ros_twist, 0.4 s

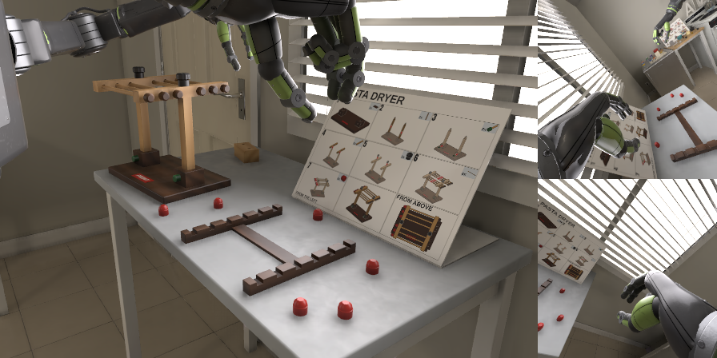R 501 -216 339, 39 14 -91, 85 31 42, 22, tips 15 28 124, 24 65 125, 6 65 125, -10 40 66, -22 39 60. L 474 349 336, 24 -34 -91, -52 75 -41, 46, tips 15 -16 124, 23 -77 125, 6 -77 125, -10 -40 66, -21 -39 59. Base. Camera 398 -617 401, 12 94 -33, 99 -13 0

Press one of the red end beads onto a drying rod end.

right_twist: {linear: {x: 0.001, y: -0.001, z: 0.000}, angular: {x: 0.00, y: 0.00, z: 0.00}}
right_gripper: {position: 0.022}
right_thumb: {thumb_x: 0.000, thumb_y: 0.000, thumb_z: 0.000}
right_index: {index_x: 0.000, index_y: 0.000, index_z: 0.000}
right_middle: {middle_x: 0.000, middle_y: 0.000, middle_z: 0.000}
right_ring: {ring_x: 0.000, ring_y: 0.000, ring_z: 0.000}
right_little: {little_x: 0.000, little_y: 0.000, little_z: 0.000}
left_twist: {linear: {x: 0.044, y: -0.169, z: -0.072}, angular: {x: 0.11, y: 0.13, z: 0.22}}
left_gripper: {position: 0.035}
left_thumb: {thumb_x: 0.000, thumb_y: -0.008, thumb_z: 0.001}
left_index: {index_x: 0.000, index_y: 0.008, index_z: 0.001}
left_middle: {middle_x: 0.000, middle_y: 0.009, middle_z: 0.001}
left_ring: {ring_x: 0.000, ring_y: -0.001, ring_z: 0.001}
left_little: {little_x: 0.000, little_y: 0.000, little_z: 0.000}
cmd_vel: {linear: {x: 0.000, y: 0.000}, angular: {z: 0.000}}
